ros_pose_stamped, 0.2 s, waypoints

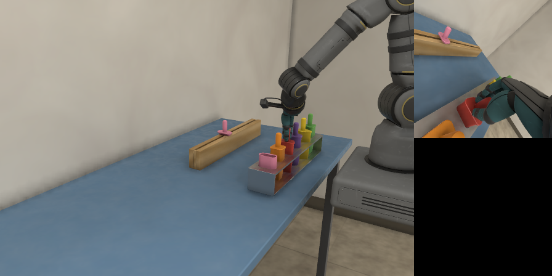R 361 -3 119, 1 -4 -100, 28 -96 4, 10, tips 13 28 104, 20 50 105, 5 51 105. Base. Camera 7 1024 452, 50 -81 -30, -85 -53 1
pose: {position: {x: 0.3609, y: -0.0033, z: 0.1193}, orientation: {x: 0.990, y: 0.143, z: 0.004, w: 0.020}}
gripper: {position: 0.0104}
thumb: {thumb_x: 0.0130, thumb_y: 0.0277, thumb_z: 0.1043}
index: {index_x: 0.0205, index_y: 0.0501, index_z: 0.1052}
middle: {middle_x: 0.0049, middle_y: 0.0512, middle_z: 0.1055}
base: {forward: 0.0000, left: 0.0000, turn_left: 0.000}

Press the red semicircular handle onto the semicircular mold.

pose: {position: {x: 0.3605, y: -0.0026, z: 0.1229}, orientation: {x: 0.990, y: 0.143, z: 0.008, w: 0.019}}
gripper: {position: 0.0139}
thumb: {thumb_x: 0.0130, thumb_y: 0.0258, thumb_z: 0.1043}
index: {index_x: 0.0204, index_y: 0.0525, index_z: 0.1052}
middle: {middle_x: 0.0049, middle_y: 0.0537, middle_z: 0.1054}
base: {forward: 0.0000, left: 0.0001, turn_left: 0.000}
